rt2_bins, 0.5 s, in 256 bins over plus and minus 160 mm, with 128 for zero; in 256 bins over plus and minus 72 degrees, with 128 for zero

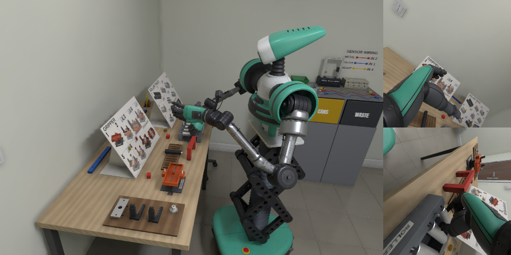R 378 -246 887, 52 -34 -79, 31 93 -20, 16, tips 15 25 124, 15 68 125, 7 44 65, -10 43 58, -22 42 53. L 460 78 1226, 9 -99 -10, -100 -9 -2, 96, tips 15 12 123, 21 -106 124, 4 -106 125, -13 -107 122, -28 -104 102. Base. Camera 629 1160 1686, -16 -87 -47, -99 16 3

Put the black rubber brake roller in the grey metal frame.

0 155 144 160 142 126 123 210 128 128 128 128 128 128 127 128 131 128 126 132 128 126 132 128 128 128 128 128 128 0 128 128 128 128 128 128 128 128 128 128 128 128 128 128 128 128 128 128
